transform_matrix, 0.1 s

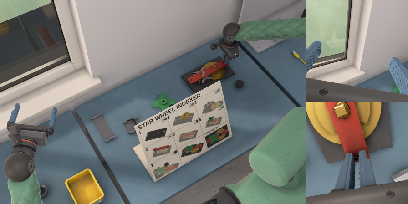R 775 -406 56, 1 -1 -100, 100 -5 1, 9. L 661 534 537, 82 -57 -7, -57 -81 -10, 110. Base. Camera -133 554 1647, 47 -27 -84, -52 -85 -1
right matrix: 0.054 0.999 0.007 0.775 0.999 -0.054 -0.006 -0.406 -0.005 0.007 -1.000 0.056; gripper: 0.009
left matrix: 0.001 -0.572 0.820 0.661 -0.122 -0.814 -0.568 0.534 0.993 -0.100 -0.070 0.537; gripper: 0.110
base: 0.000 0.000 0.000

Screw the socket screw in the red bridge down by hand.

right matrix: 0.514 0.858 0.013 0.774 0.858 -0.514 -0.001 -0.407 0.006 0.011 -1.000 0.056; gripper: 0.000
left matrix: 0.001 -0.573 0.820 0.661 -0.123 -0.814 -0.568 0.534 0.992 -0.100 -0.071 0.537
